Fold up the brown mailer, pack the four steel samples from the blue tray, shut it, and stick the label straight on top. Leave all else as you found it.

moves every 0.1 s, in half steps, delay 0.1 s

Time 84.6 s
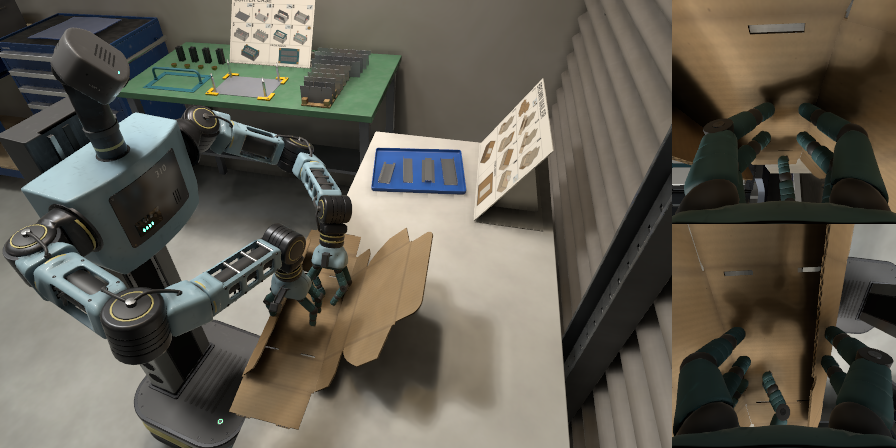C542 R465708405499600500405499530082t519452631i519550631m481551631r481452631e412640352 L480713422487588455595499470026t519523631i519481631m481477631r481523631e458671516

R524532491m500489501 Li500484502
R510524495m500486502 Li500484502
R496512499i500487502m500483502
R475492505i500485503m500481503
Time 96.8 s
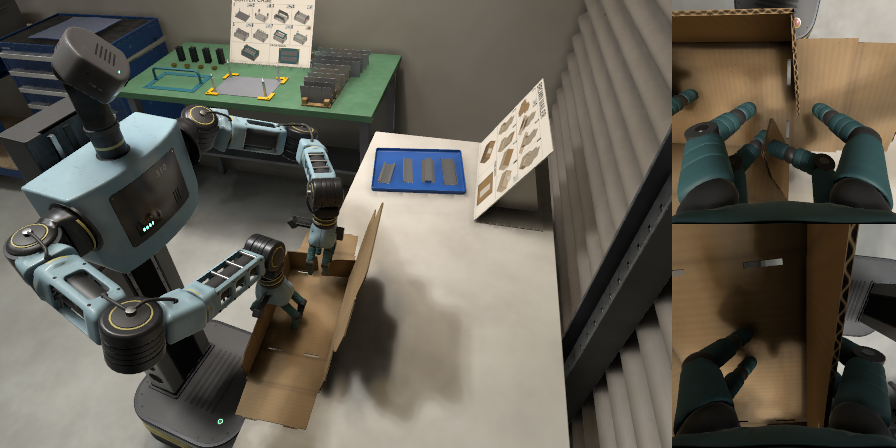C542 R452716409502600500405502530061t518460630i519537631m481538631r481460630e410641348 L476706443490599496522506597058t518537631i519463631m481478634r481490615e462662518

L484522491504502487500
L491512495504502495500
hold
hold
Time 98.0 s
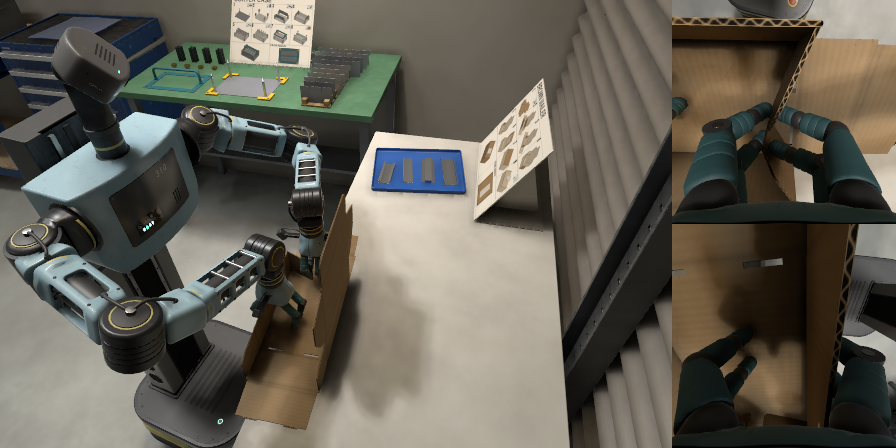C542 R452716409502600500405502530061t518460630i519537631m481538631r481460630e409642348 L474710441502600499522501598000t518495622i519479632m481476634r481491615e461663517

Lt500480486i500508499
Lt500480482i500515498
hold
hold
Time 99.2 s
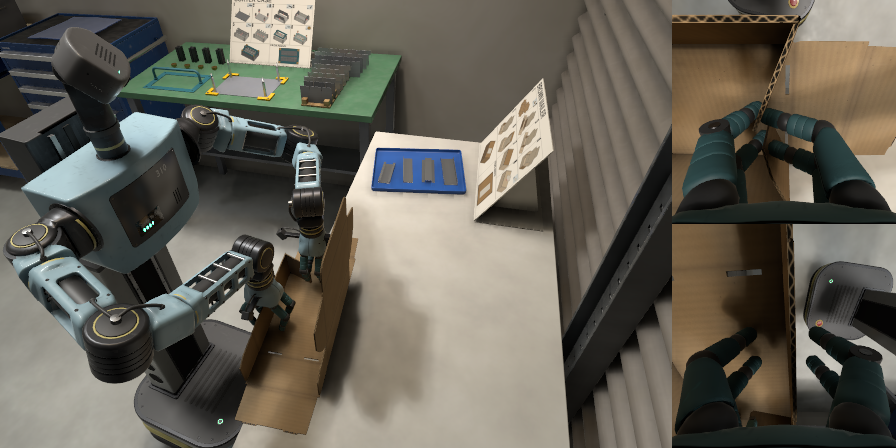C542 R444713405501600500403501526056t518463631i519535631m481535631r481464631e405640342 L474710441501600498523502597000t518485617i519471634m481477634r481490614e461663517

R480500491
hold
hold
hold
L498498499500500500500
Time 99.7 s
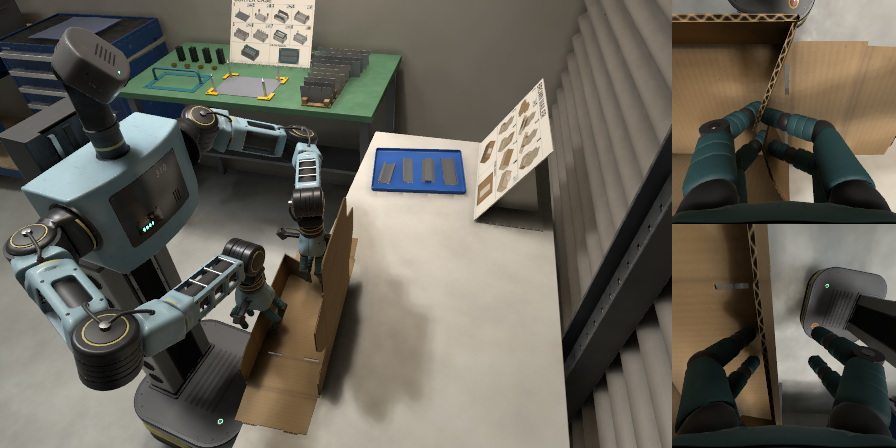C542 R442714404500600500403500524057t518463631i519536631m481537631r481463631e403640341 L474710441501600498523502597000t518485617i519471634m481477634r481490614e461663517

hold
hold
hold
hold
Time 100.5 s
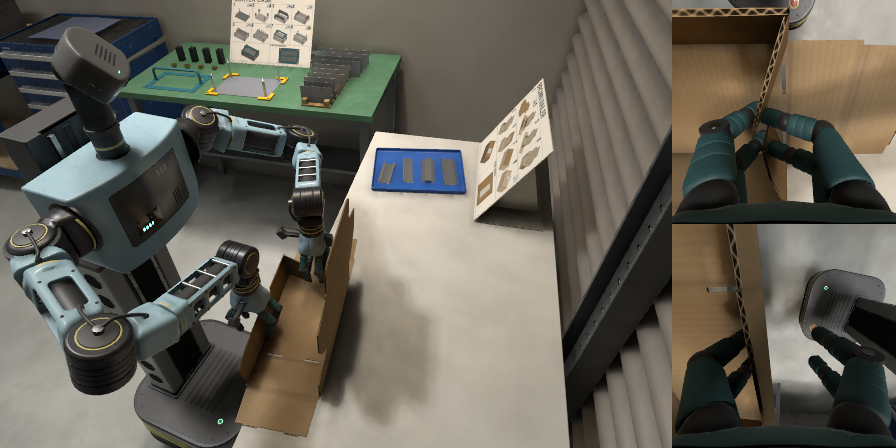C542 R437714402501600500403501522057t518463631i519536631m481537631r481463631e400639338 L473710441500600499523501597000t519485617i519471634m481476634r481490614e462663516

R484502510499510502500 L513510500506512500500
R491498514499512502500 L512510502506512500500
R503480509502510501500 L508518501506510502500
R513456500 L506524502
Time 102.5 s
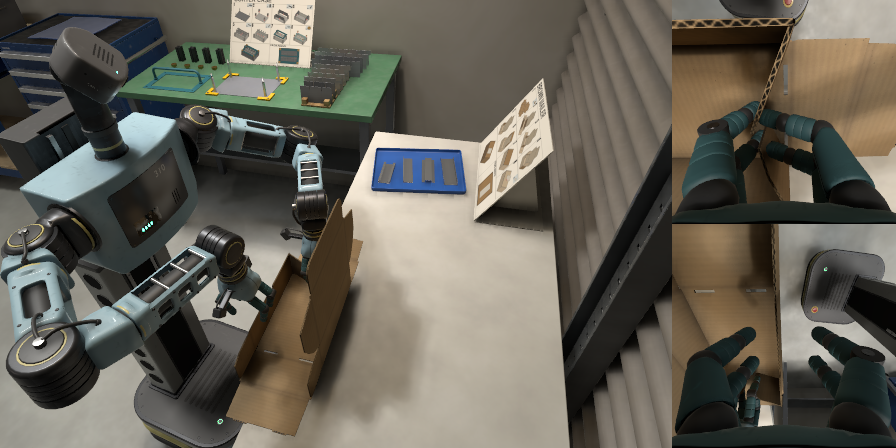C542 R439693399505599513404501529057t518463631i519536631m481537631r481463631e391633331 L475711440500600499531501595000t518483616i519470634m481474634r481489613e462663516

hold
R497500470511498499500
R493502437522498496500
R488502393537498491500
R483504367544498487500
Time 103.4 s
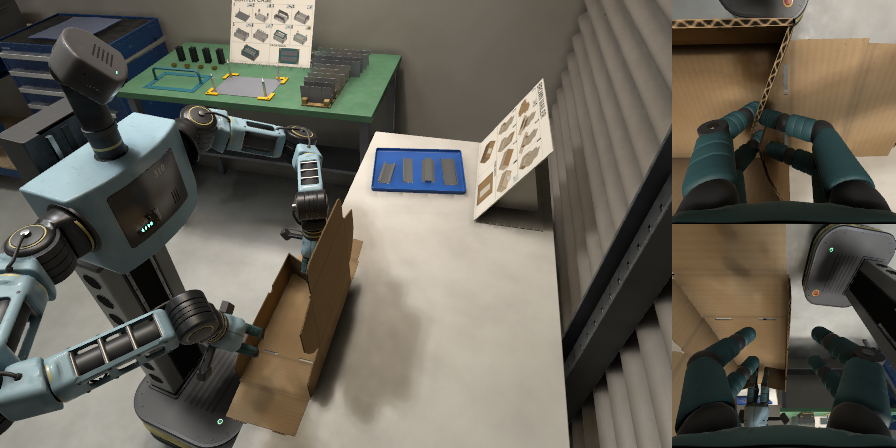C542 R437695374512590542404500527057t518463631i519536631m481537631r481463631e360640321 L475711440500600499531501595000t518483616i519470634m481474634r481489613e462663516

R517574467e506516502
R528566477e524516503
R549544484e548514507
R572524491
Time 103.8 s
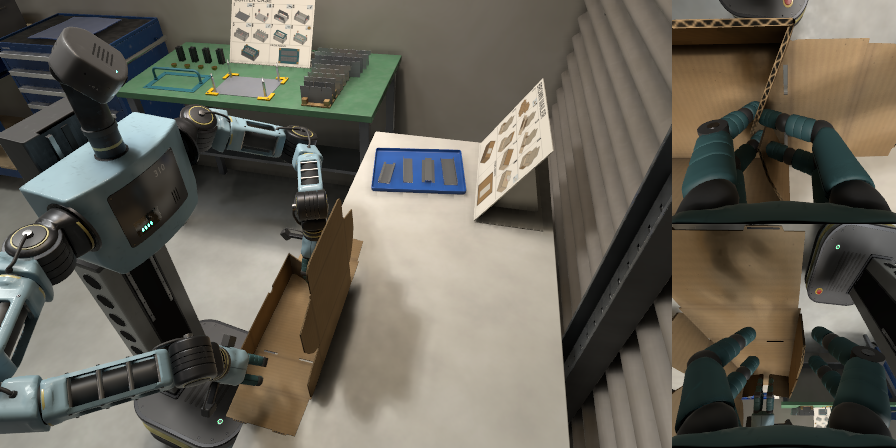C542 R439705369513588546404500527057t518463631i519536631m481537631r481463631e360642321 L475711440500600499531501595000t518483616i519470634m481474634r481489613e462663516

R591508510
R597502533
R585500563
R563498585
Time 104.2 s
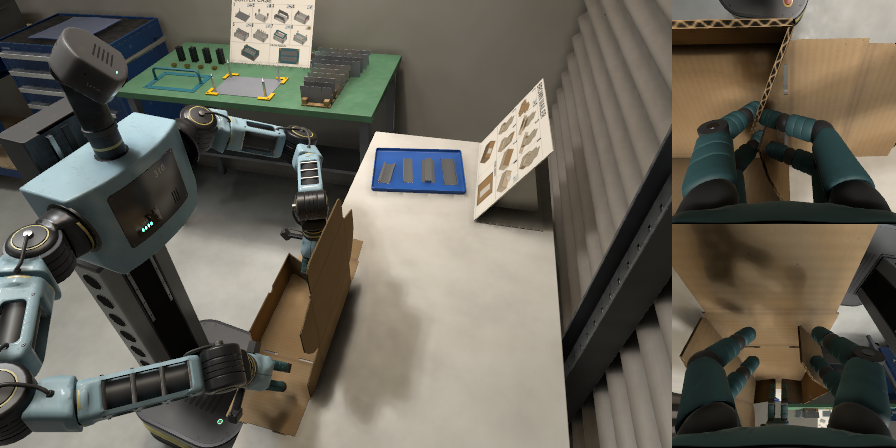C542 R453708370513588546404500527057t518463631i519536631m481539631r481463631e377644325 L475711440500600499531501595000t518483616i519470634m481474634r481489612e462663516

R530498598m500497500
R500498599
R474500588
R465500571
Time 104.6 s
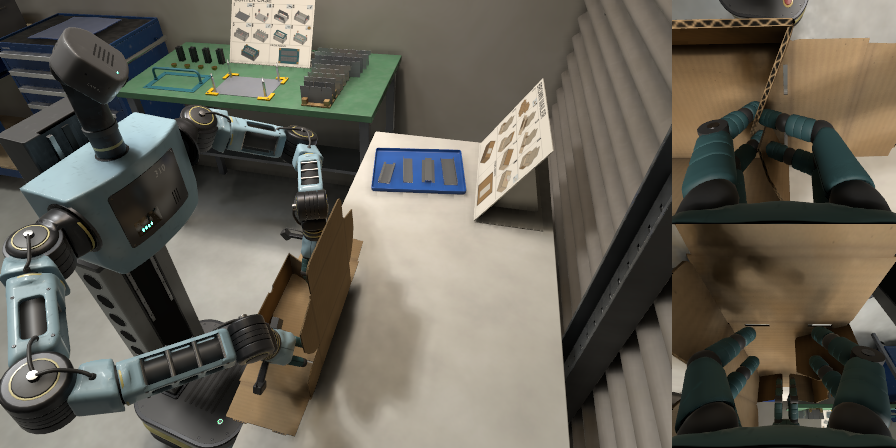C542 R459708383513588545404500527057t518463631i519536631m481537631r481463631e383645327 L475711440500600499531501595000t518483616i519470634m481474634r481489612e462663516

R479500533502500501500m500500501
R502500494
R525500453e502496501
R534500427m500501500
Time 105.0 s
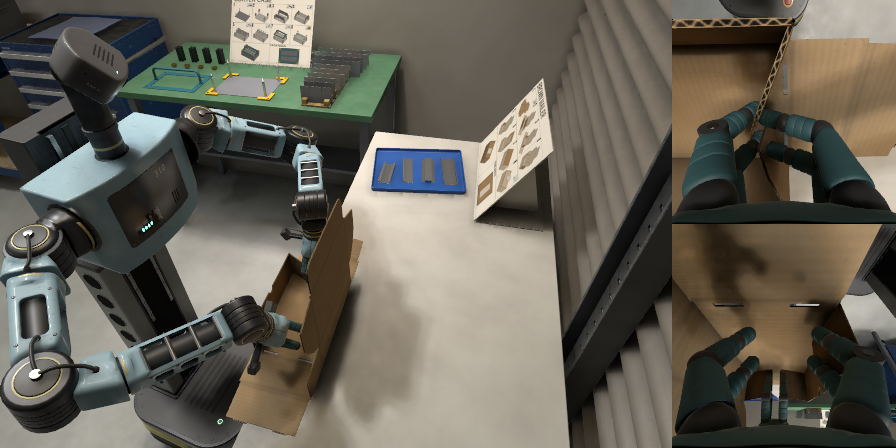C542 R456708389513588545404500527057t518463631i519536631m481535631r481463631e383645328 L475711440500600499531501595000t518483616i519470634m481474634r481489612e462663516

R522498404m500502500
R505498386
R490494371
R486492364
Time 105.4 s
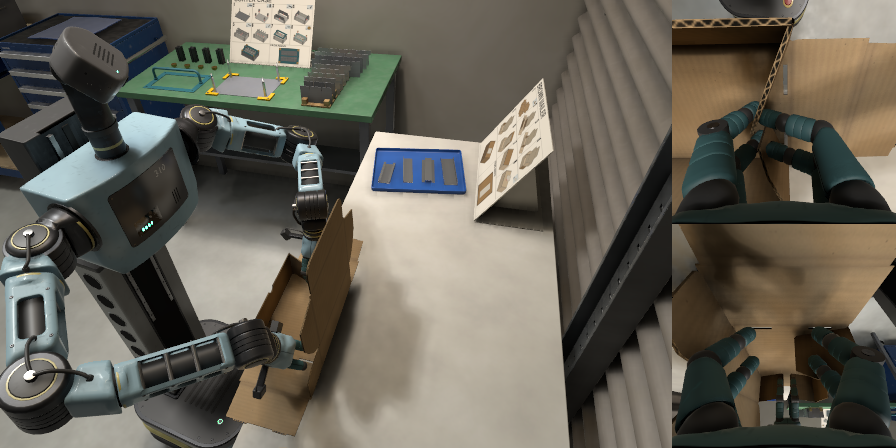C542 R459707376513588546404500527057t518463631i519536631m481536632r481463631e381644327 L475711440500600499531501595000t518483616i519470634m481474634r481489612e462663516

R499490376
R518490397
R542494425
R562498450
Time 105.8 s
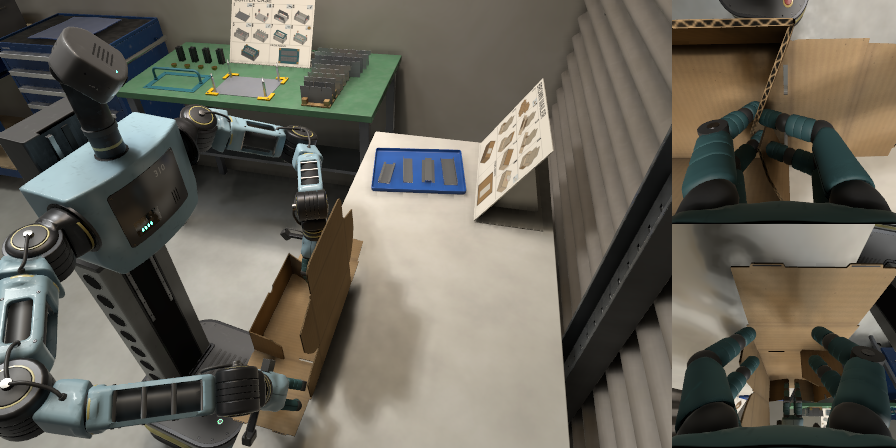C542 R459706354513588546404500527057t518463631i519536631m481537632r481463631e378644325 L475711440500600499531501595000t518483616i519470634m481474634r481489612e462663516

R562502484
R550506516
R529508547
R509510564
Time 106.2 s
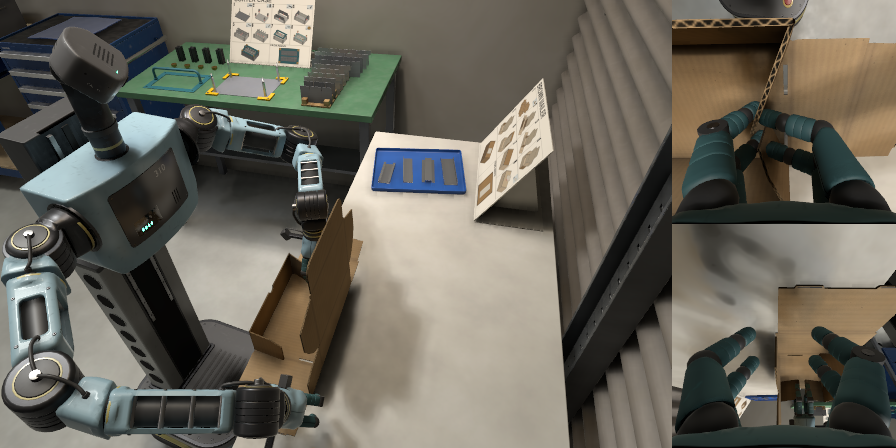C542 R468706351513588546404500527057t518463631i519536631m481537632r481463631e386645329 L475711440500600499531501595000t518483616i519470634m481474634r481489612e462663516

R482508564
R455506557e466490481
R432502556e443490474
R425500566e445486474
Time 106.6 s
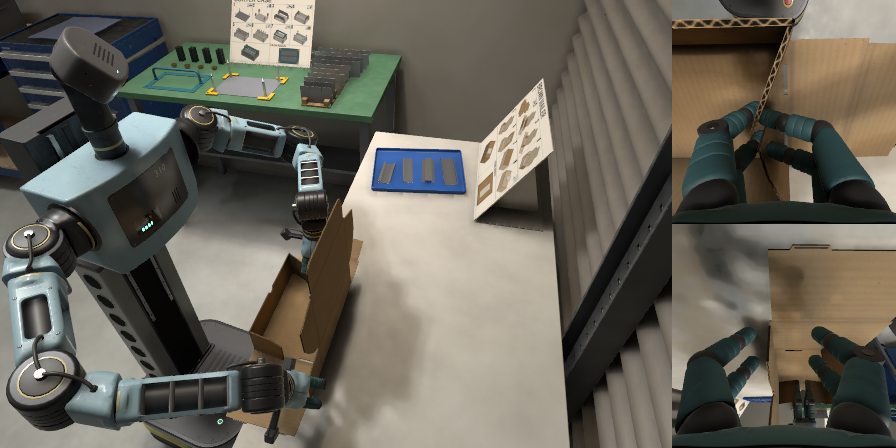C542 R465708361513588545404501527057t518463631i519536631m481537632r481463631e382644327 L475711440500600499531501595000t518483616i519470634m481474634r481489612e462663516

R436500585e463492484
R460500601r500502501e494500498
R496498606e526502510
R527500601
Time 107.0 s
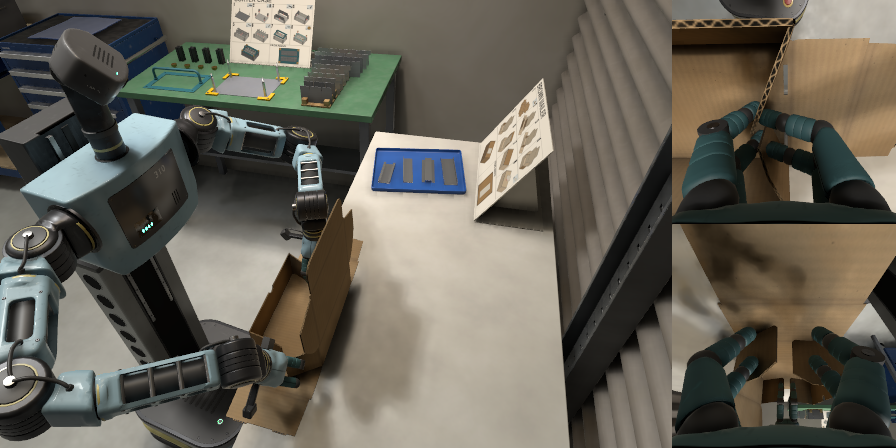C542 R455708374514588545404501528057t518463631i519536631m481537632r481461631e378644325 L475711440500600499531501595000t518483616i519470634m481474634r481489612e462663516

R555500586r500503500
R569498568r500504500
R554494540
R526490517m500500499
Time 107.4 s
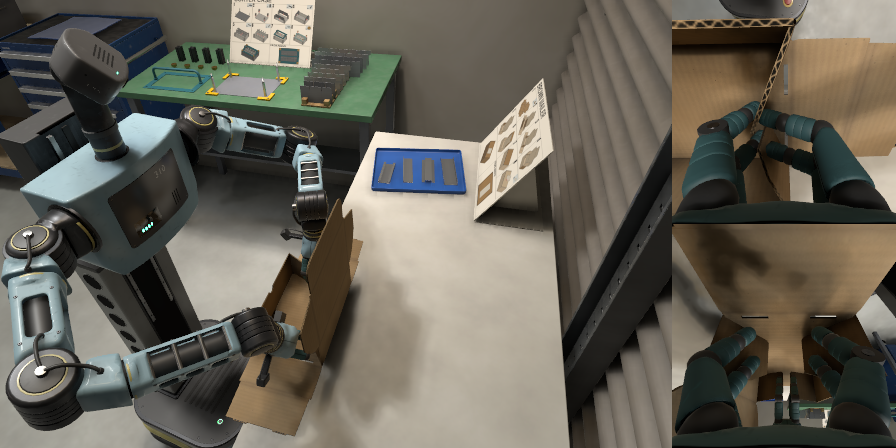C542 R463708387513588546404500527057t518463631i519536631m481537632r481465631e389645331 L475711440500600499531501595000t518483616i519470634m481474634r481489612e462664516

R487478494r500499500
R459464479r500497500
R455448465
R466438456r500497500
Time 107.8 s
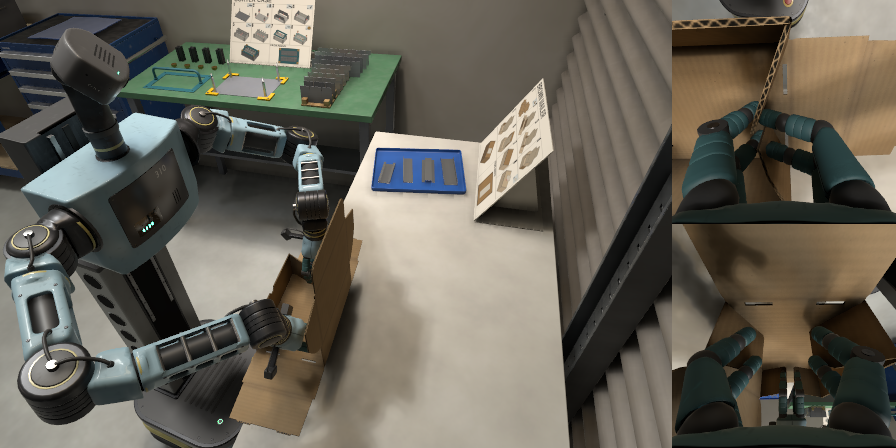C542 R462704386513588545404500527057t518463631i519536631m481536631r481465631e385643328 L475711440500600499530501595000t518483616i519470634m481474634r481489612e462664516

R478436449502500501500r500497500
R477442447504502499500r500499500
R457460442511504497500
R431482440516506495500
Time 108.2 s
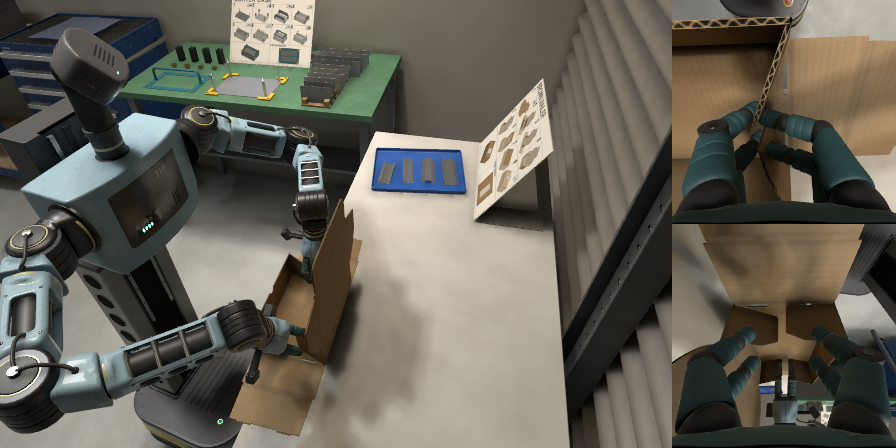C542 R458695379514588546404501528057t518463631i519536631m481537631r481463631e379640325 L475711440500600499530501595000t518483616i519470634m481474634r481489612e462664516

R397504434525510493500
R376516429530512493500
R379520437528512492500
R402516450523510493500
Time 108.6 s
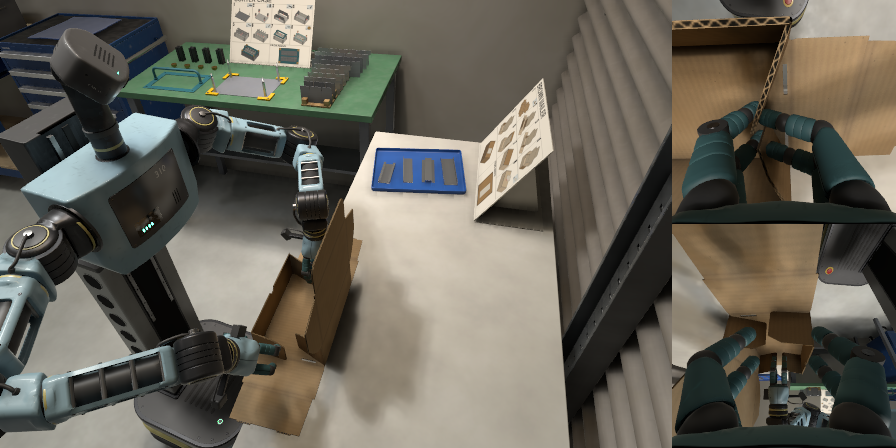C542 R444693369520581555406501533057t518463631i519536631m481537631r481463631e359641321 L475711440500600499530501595000t518483616i519470634m481474634r481489612e462664516

R440510471
hold
R490502497
hold
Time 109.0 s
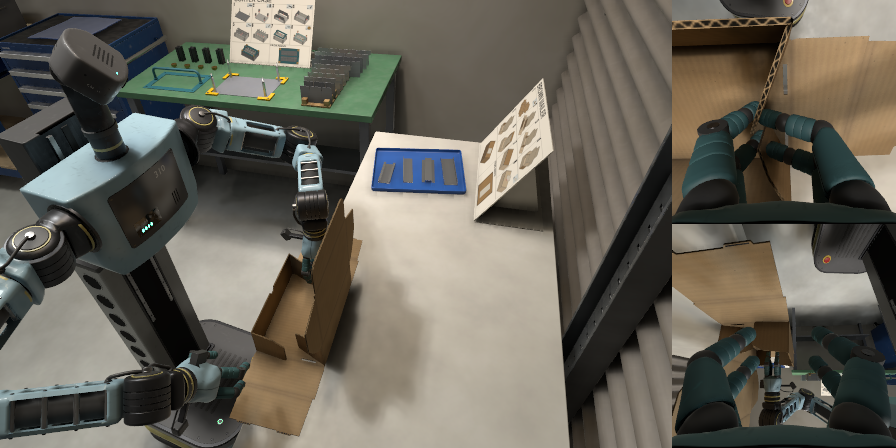C542 R431695362526574562407501537057t518463631i519536631m481537631r481463631e343640322 L475711440500600499530501595000t518483616i519470634m481474634r481489613e462664516

hold
hold
Ri500487501m500487501
Ri500489502m500489502
Ri500488501m500488501
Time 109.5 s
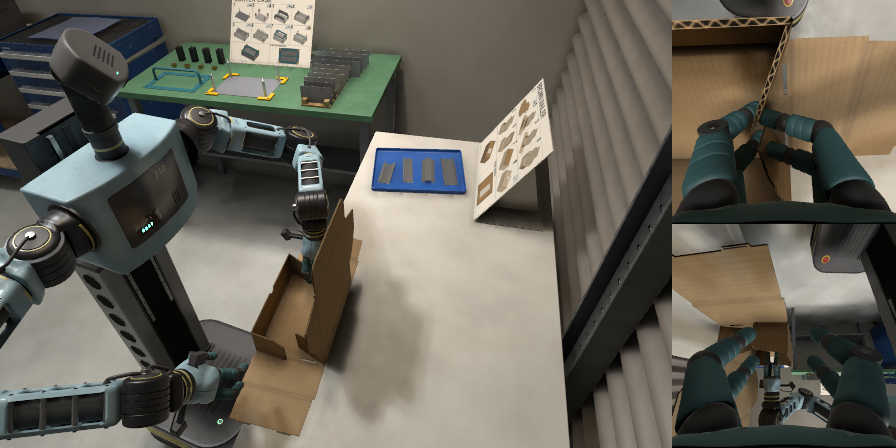C542 R431695362525574562407501537050t518463631i519529632m481529632r481463631e343640322 L475711440500600499530501595000t518483616i519470634m481474634r481489613e462664516

Ri500487500m500488500
Ri500488499m500487499
hold
hold
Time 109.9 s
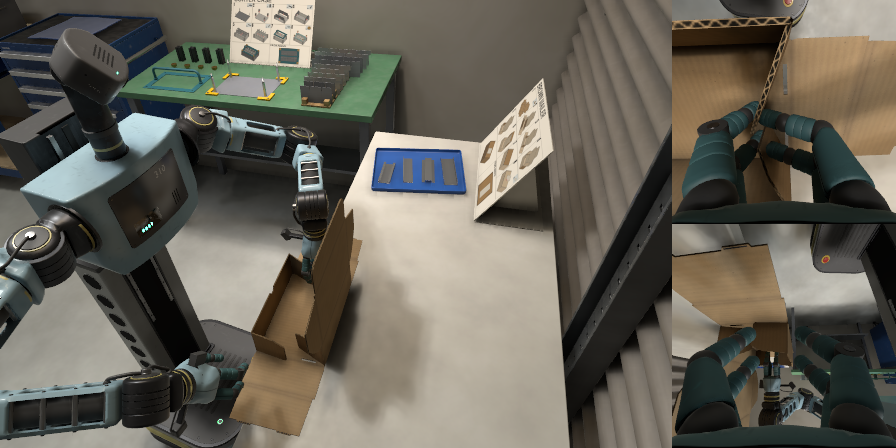C542 R431695362525574562407501537037t518463631i519516631m481516631r481463631e343640322 L475711440500600499530501595000t518483616i519470634m481474634r481489613e462664516

hold
hold
R482518496510510495500i500499500
R465540491523522488500
R440566485536538478500
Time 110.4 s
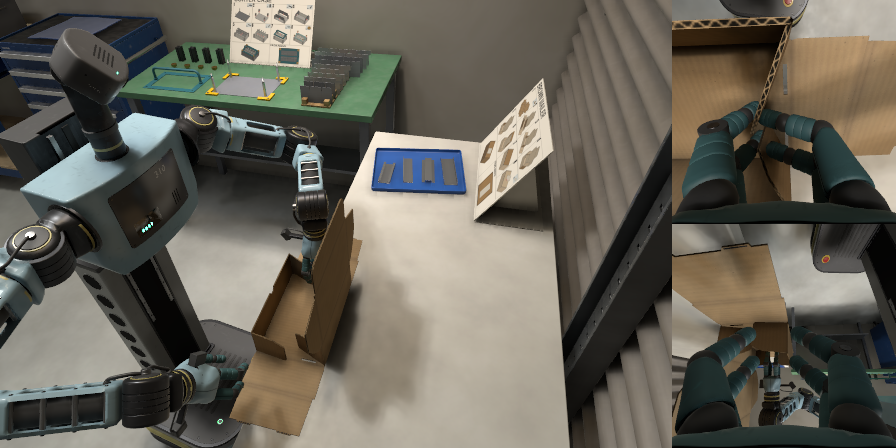C542 R430696362528572563408501539035t518463631i519514631m481514631r481463631e339640322 L475711440500600499530501595000t518483616i519470634m481474634r481489612e462664516

R424584480544548472500
R425590478542550473500
R438592478536544478500
R461600484524530484500
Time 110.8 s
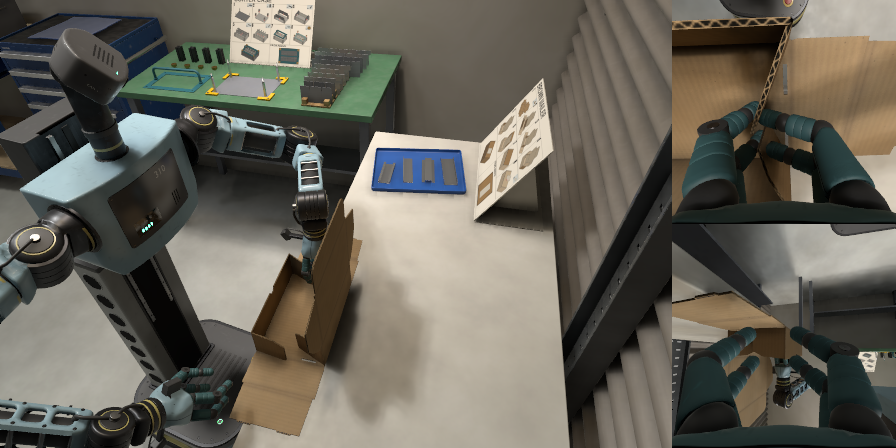C542 R421707360549553569418502558035t518463631i519514631m481514631r481463631e328638326 L475711440500600499530501595000t518483616i519470634m481474634r481489613e462664516

R482606490514516490500
R503596497506508494500
R518576497503504497500
R539546496e556530488
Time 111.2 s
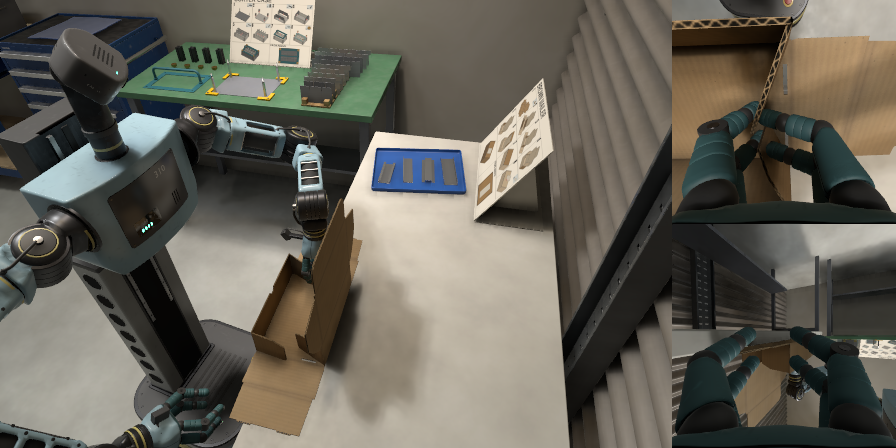C542 R417725357562541567427500568035t518463631i519514631m481514631r481463631e335644324 L475711440500600499530501595000t518483616i519470634m481474634r481489613e462664516

R555518492e551520491
R552486495
R538460499498500499500
R522428509498498499500
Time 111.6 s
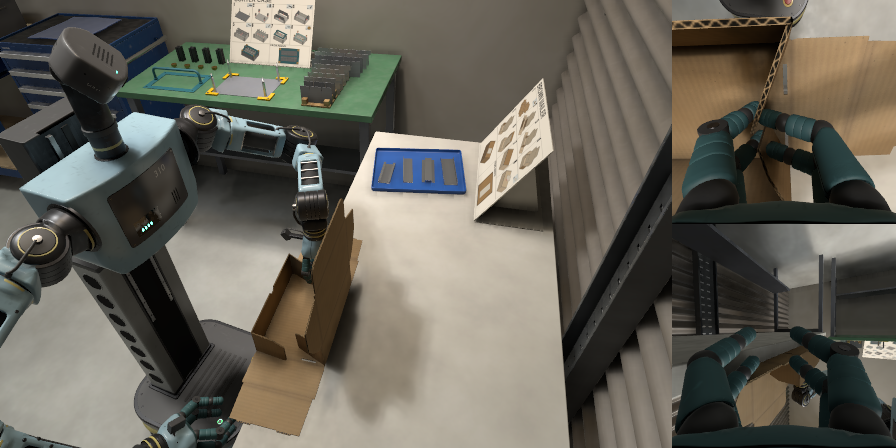C542 R424727356563540567427500568035t518463631i519514631m481514631r481463631e341646323 L475711440500600499530501595000t518483616i519470634m481474634r481489612e462663516

R515402513495494496500
R512396516489484494500
R514404517480472490500
R520416515470456482500
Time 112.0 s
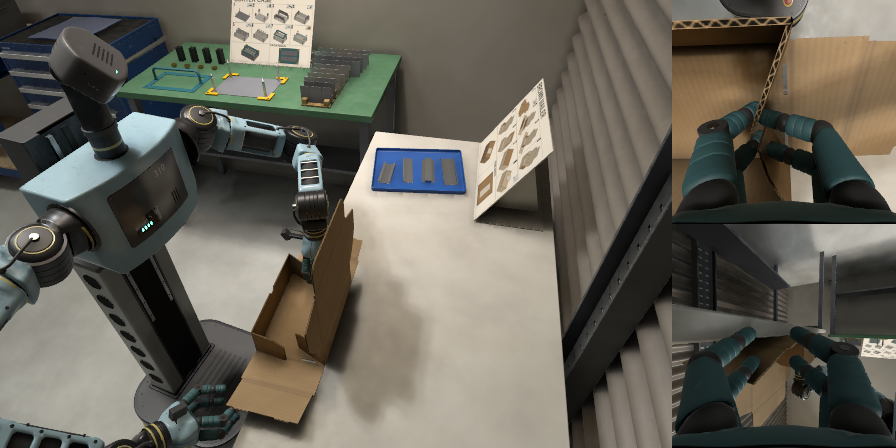C542 R427713358560542568424504565035t518463631i519514631m481514631r481463631e334641324 L475711440500600499530501595000t518483616i519470634m481474634r481489613e462663516

R527426515460444473500
R533440515453434462500
R534452517451430455500
R536462518452430451500
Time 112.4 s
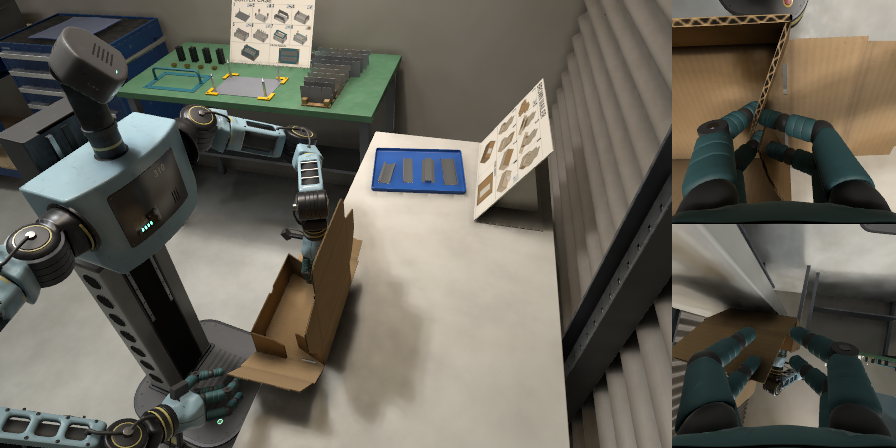C542 R430702360547548574412524541035t518463631i519514631m481514631r481464631e337640323 L475711440500600499530501595000t518483615i519469634m481474634r481489613e462663516

R538466520456430448500
R540470521456430446500e562496490
R542470528457430444500e563492493
R547472536455432442500
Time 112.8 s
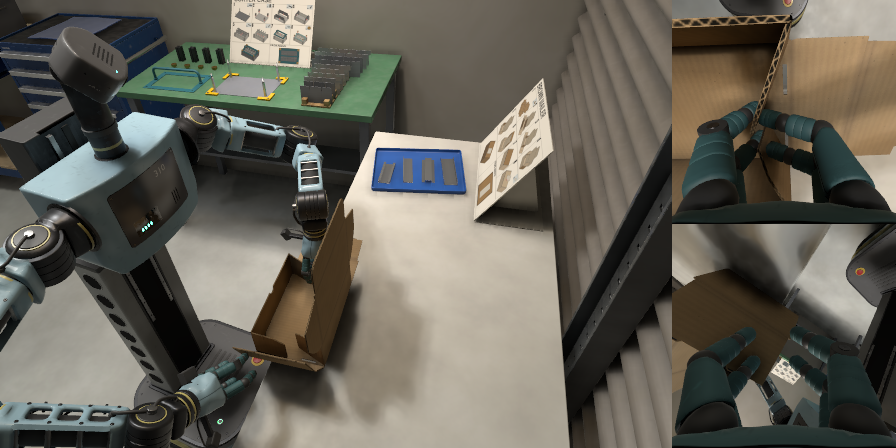C542 R436696363531558576419557489035t518463631i519514631m481514631r481464631e349640321 L475711440500600499530501595000t518483615i519469634m481474634r481489612e462663516

R551472545457434442500
R551474550461438446500
R548478549464446449500
R543490549468462454500
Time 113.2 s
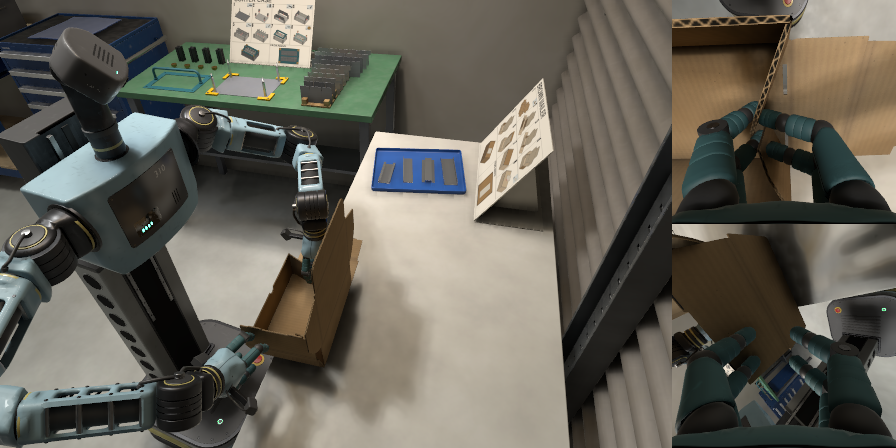C542 R444692370523567570451571448035t518463631i519514631m481514631r481464631e359639321 L475711440500600499530501595000t518483615i519469634m481474634r481489612e462664516

R540504552473480458500
R532522552479492468500
R525538548479500481500
R515542538475502494500
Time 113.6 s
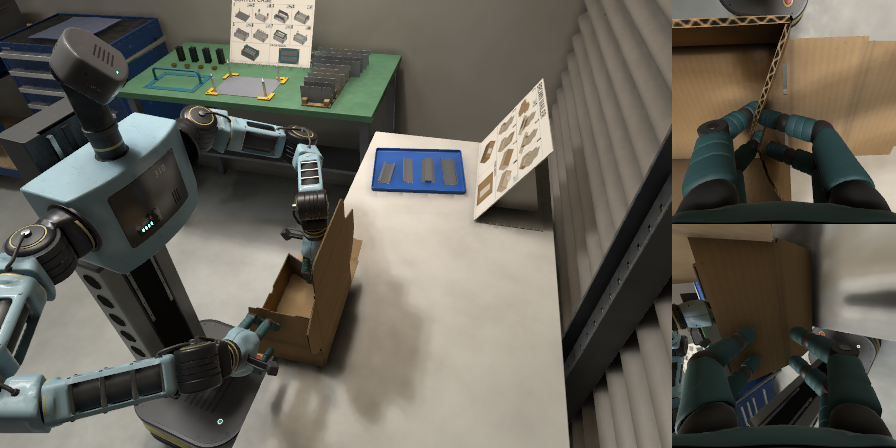C542 R451693377529572563475569433035t518463631i519514631m481514631r481464631e363639321 L475711440500600499530501595000t518483615i519469634m481474634r481489612e462664516

R509538530467502504500e544482506
R507530523458502512500
R505522516451502516500
R506516514446502517500
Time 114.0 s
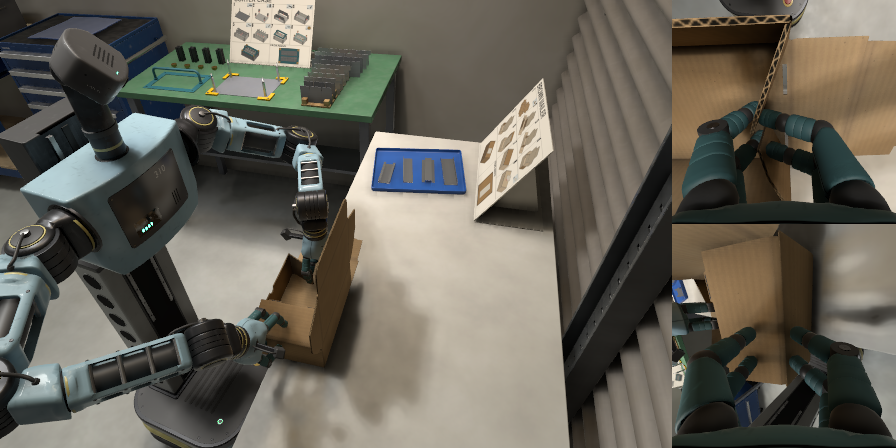C542 R452699382528582549474556421035t518463631i519514631m481514631r481460631e372636323 L475711440500600499530501595000t518483615i519469634m481474634r481489612e462664516

R505514512444502518500
R505516510444502518500
R504518508444502518500
R504524508448502517500
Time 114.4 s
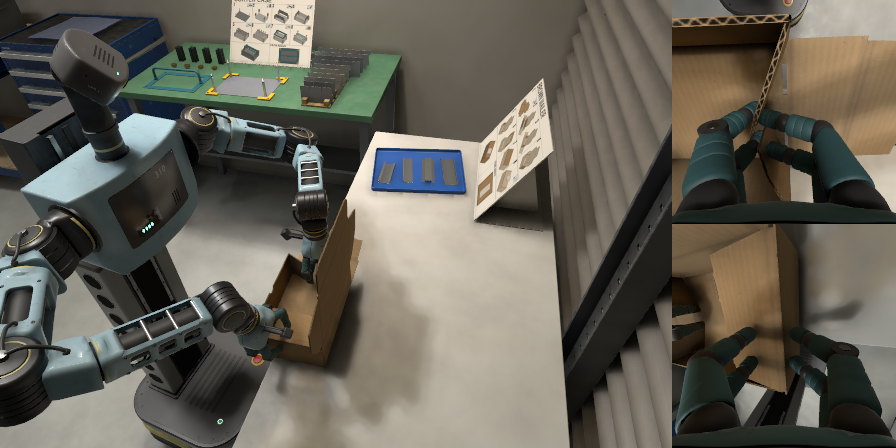C542 R453702383519595523469528409035t518463631i519514631m481514631r481462631e384630328 L475711440500600499530501595000t518483615i519469634m481474634r481489612e462664516

R505532506455502515500
R503544505467502511500
R501550503479500508500
R497540501488500505500
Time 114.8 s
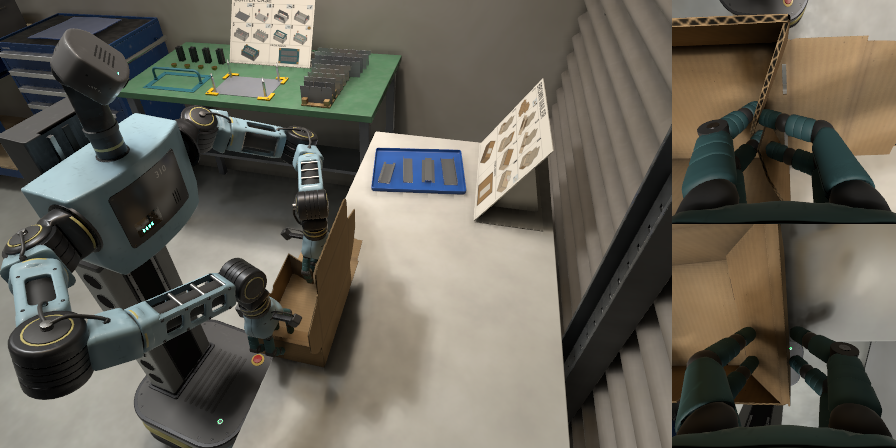C542 R453707384512599500468504405035t518463631i519514631m481514631r481462631e395629334 L475711440500600499530501595000t518483615i519469634m481474634r481488612e462664516

R498524499
hold
hold
hold
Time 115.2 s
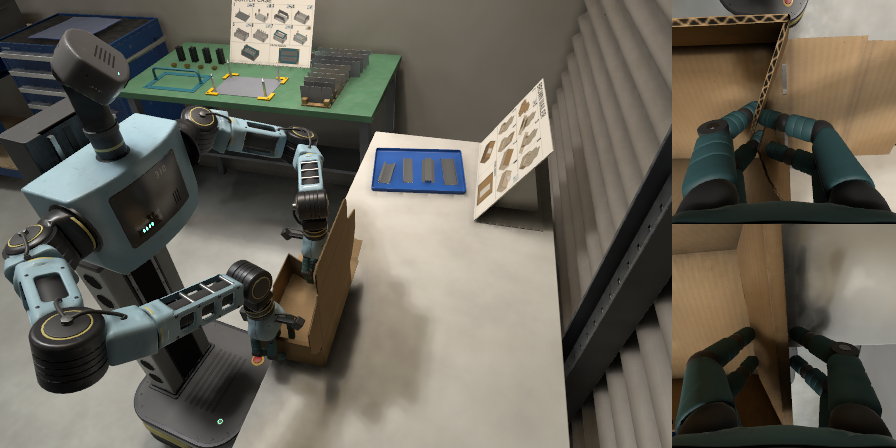C542 R453710384510599497468501405035t518463631i519514631m481514631r481462631e396630335 L475711440500600499530501595000t518483615i519469634m481474634r481488612e462664516

R499500497i500495500m500495500
hold
R499498496i500495500m500495500
R499498496i500495500m500500499
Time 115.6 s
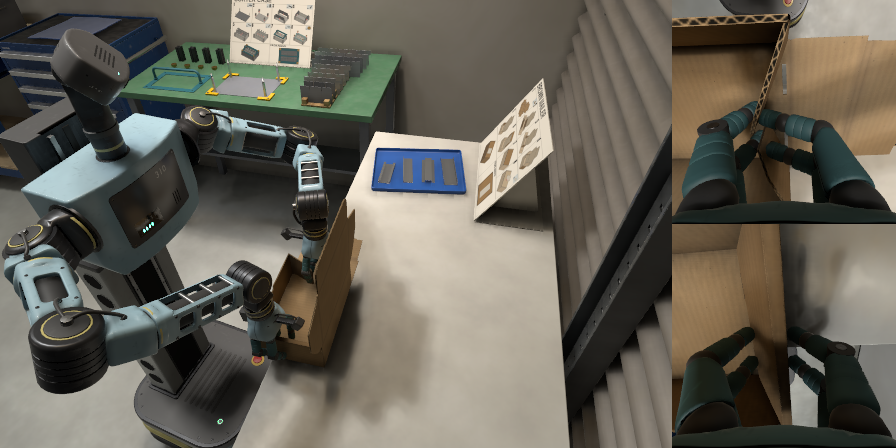C542 R453710384510599497468500405031t518462631i519510631m481511632r481462631e396630335 L475711440500600499530501595000t518483615i519469634m481474634r481488612e462664516

R499498496t500500499i500495500m500501500r500500499
R499498496t500507499i500490496m500489496r500511499
R497496495t500522495i500474483m500471483r500533492
R497496495t500534490i500462468m500459468r500549480
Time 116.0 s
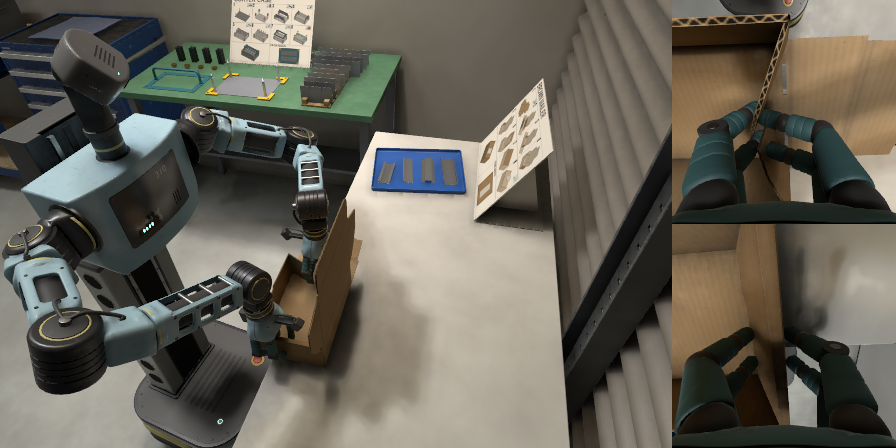C542 R453710383510599497468500405020t518468630i519504630m481506630r481469631e396630335 L475711440500600499530501595000t518483615i519469634m481474634r481488612e462664516

R499494497t500531489i500463465m500461465r500545478
R501492503t500520492i500470472m500468471r500532483
R502492501
Ri500471473
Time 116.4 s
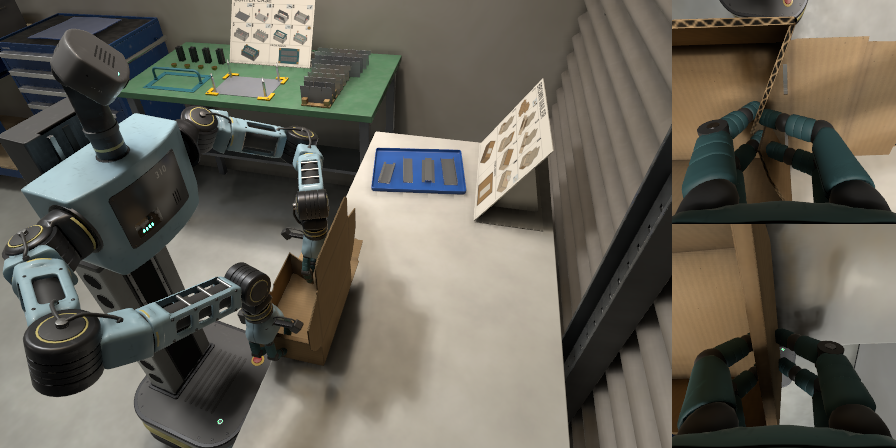C542 R452710382510599497468500405003t518478628i519497626m481499626r481480628e395630334 L476711441500600498530502595000t518483616i519469634m481474634r481489612e462664516

R501492498m500469472
hold
hold
hold
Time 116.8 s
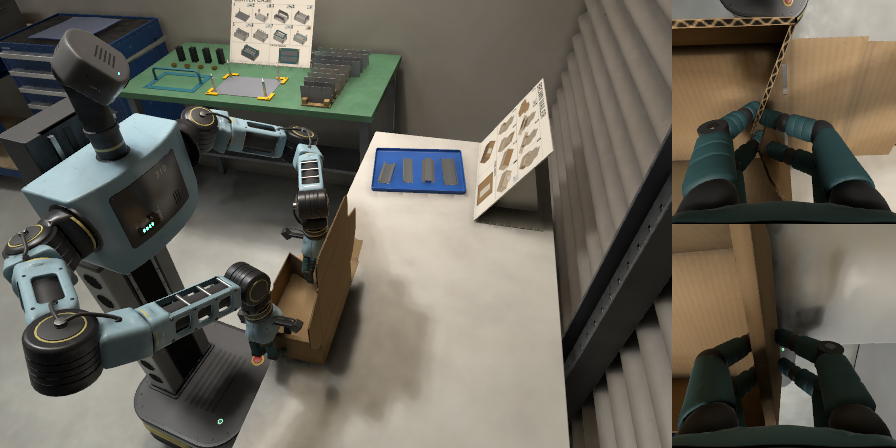C542 R453709382510599497468500405003t518477628i519496626m481498626r481480629e395629334 L476711441500600498530502595000t518483616i519469634m481474634r481489612e462664516

R501496498
Ri500472474r500533482
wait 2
R499498497t500515495i500478483m500476481r500526488
R499502497t500509498i500485490m500482488r500518493
R498504499t500503500i500493496m500490494r500509497
R498504499t500499501i500498499m500495498r500503499
R500504500t500497501i500501501m500498499r500500499
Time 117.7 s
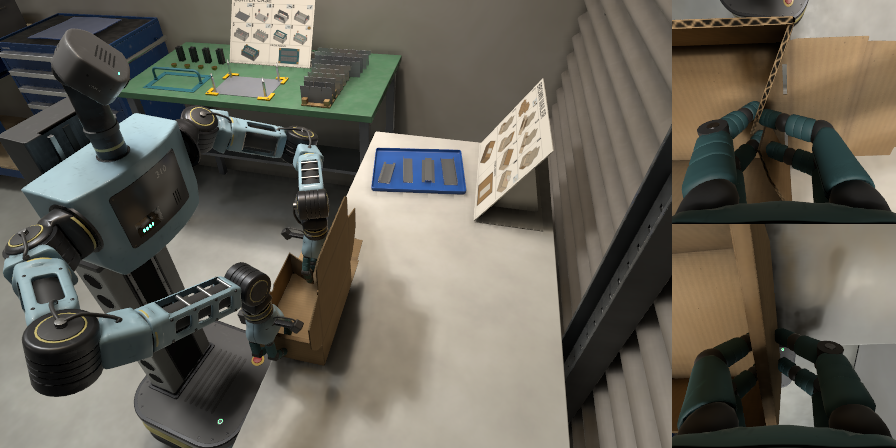C542 R453710382510599497468500405005t518476629i519497627m481499627r481478629e395630334 L476711440500600498530502595000t518483616i519469634m481474634r481489612e462664516

R500504500t500497501i500503501m500499500r500498500
R499504502t500497500i500504501m500501500r500497500
R499506502t500504500i500493499m500492499r500504500
R500508500t500504500m500492499r500505500
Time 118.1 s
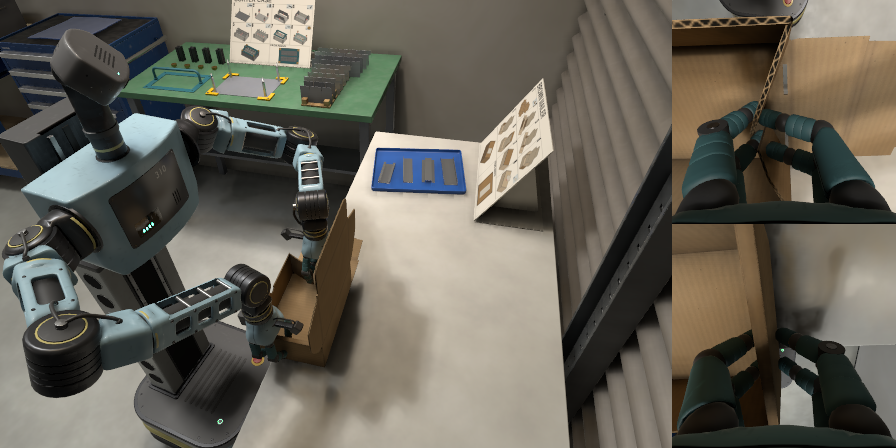C542 R453711381510599497468500405011t518473630i519500628m481500628r481475629e395630334 L475711440500600499530501595000t518483615i519469634m481474634r481489612e462664516

R500510500i500493499m500493499r500504500
R499512502t500501500i500496499
Ri500498499r500502500
R499514502
